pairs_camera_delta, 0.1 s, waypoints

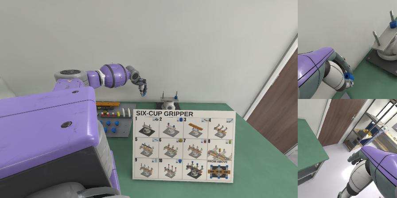R 401 109 -94, 0 85 52, 89 -24 39, 96, tips 15 -12 123, 21 106 124, 4 106 125, -13 107 122. L -43 -40 759, 1 82 57, -40 52 -75, 12, tips 15 -34 124, 23 -60 125, 6 -62 125, -10 -43 56. Base. Head 63 32. Camera 519, 0 -85 -52

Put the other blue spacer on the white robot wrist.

R: position x=-1 y=-1 z=+0 rotation rx=+0.1 ry=+0.0 rz=+0.1 | L: position x=+30 y=-12 z=-5 rotation rx=-0.6 ry=+2.5 rz=+1.9 grip=-12 thumb thumb_x=+1 thumb_y=-20 thumb_z=-7 index index_x=-1 index_y=+10 index_z=-4 middle middle_x=+0 middle_y=+11 middle_z=-5 ring ring_x=+0 ring_y=+0 ring_z=+0 | base forward=+0 left=+0 turn_left=+0.0 | head pan=-0.1 tilt=+0.0
